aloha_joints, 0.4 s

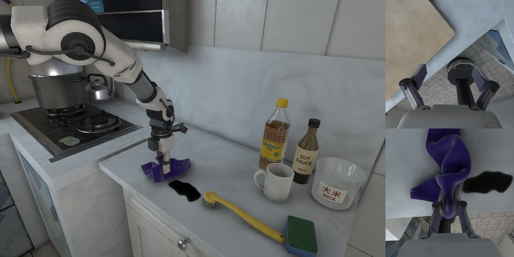R joints 119 70 68 -43 -41 16, 384 -740 45, 1 -1 -100, -74 -67 0, 15. L joints 117 0 68 0 -49 0, 680 247 188, 0 0 -100, 0 -100 0, 96. Torso joints 712. Camera -262 -792 497, 90 -7 -42, -7 -100 1
[2.036, 0.003, 1.180, 0.000, -0.853, -0.002, 1.00, 2.073, 1.215, 1.186, -0.748, -0.707, 0.278, 0.16, 0.712]

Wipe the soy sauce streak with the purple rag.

[2.036, 0.002, 1.180, -0.001, -0.853, -0.002, 1.00, 2.028, 1.208, 1.154, -0.691, -0.713, 0.224, 0.08, 0.712]
